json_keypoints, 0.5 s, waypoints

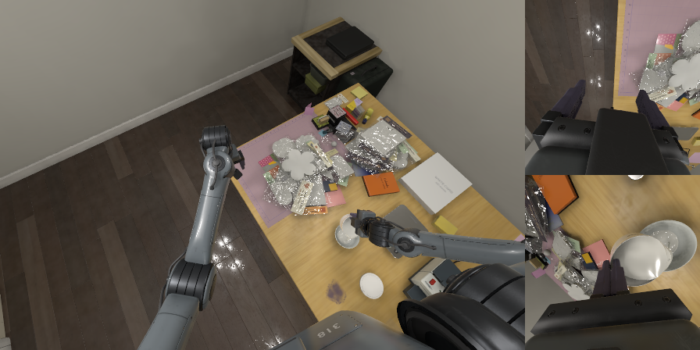R 212 -447 128, 39 -20 -90, -79 42 -44, 5. L 543 -33 307, 0 0 -100, 0 -100 0, 94. Base. Camera 213 -23 994, 35 -16 -92, -40 -91 0
{"right": {"points": [165.3, -422.9, 236.2, 222.1, -452.2, 133.8, 202.2, -441.5, 122.8]}, "left": {"points": [543.4, -33.3, 427.0, 543.4, -90.4, 307.0, 543.4, 23.6, 307.0]}, "base": [0.0, 0.0, 0.000]}

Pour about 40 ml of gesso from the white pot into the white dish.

{"right": {"points": [165.6, -423.1, 236.5, 220.2, -451.2, 133.0, 204.3, -442.8, 124.2]}, "left": {"points": [543.4, -33.6, 427.1, 543.4, -90.6, 307.1, 543.4, 23.4, 307.0]}, "base": [-0.1, 0.1, 0.000]}
